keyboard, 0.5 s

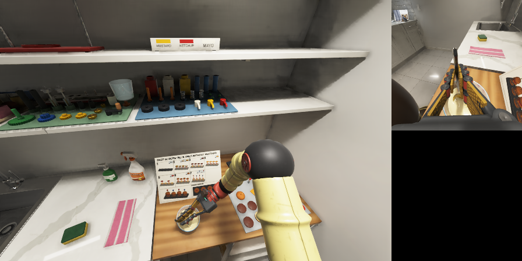R -61 736 281, -81 42 -42, -46 0 89, 9. Base. Camera 866, 0 57 82, 100 0 0

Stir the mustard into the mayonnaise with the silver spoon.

> a23 w26 x9
